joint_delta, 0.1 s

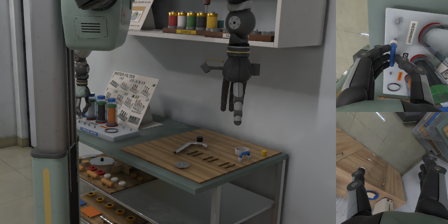R joints 116 53 -127 115 -70 7 59, 467 -300 363, 0 0 -100, 0 100 0, 126, tips 0 -75 145, 23 74 147, 0 74 147, -23 74 147. L joints -48 67 -84 41 45 23 -23, -211 718 92, -3 -3 -100, 64 77 -4, 6, tips 0 13 145, 23 -11 146, 0 -10 147, -23 -10 147. Torso joints 947. Base. Camera 333 -1366 614, -4 97 -23, 100 5 2

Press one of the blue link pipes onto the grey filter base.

R500500500500500500501500i500500500m500500500r500500500 L500501499503499496498494t500480491i500511495m500512495r500511496 B500500500
